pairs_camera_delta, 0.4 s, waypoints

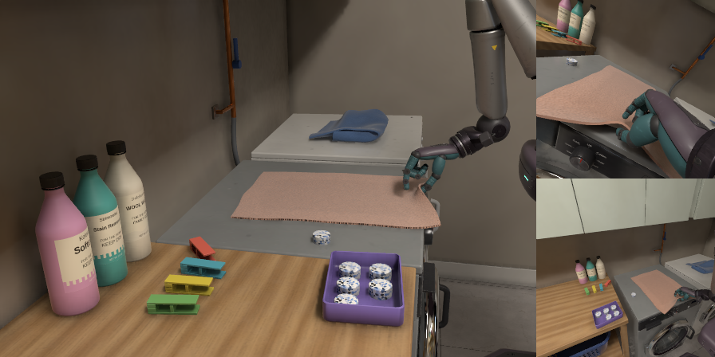R 364 24 1292, -36 92 16, -92 -38 9, 10, tips 15 30 125, 15 66 125, 6 44 74, -10 40 66, -21 39 60. Camera 474, -5 -94 -33

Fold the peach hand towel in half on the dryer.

position x=+3 y=+0 z=-1 rotation rx=-0.3 ry=+0.7 rz=-2.1 grip=-10 thumb thumb_x=+0 thumb_y=+8 thumb_z=+0 index index_x=+1 index_y=-7 index_z=+0 middle middle_x=+0 middle_y=+0 middle_z=+0 ring ring_x=+0 ring_y=+0 ring_z=+0 little little_x=+0 little_y=+0 little_z=+0
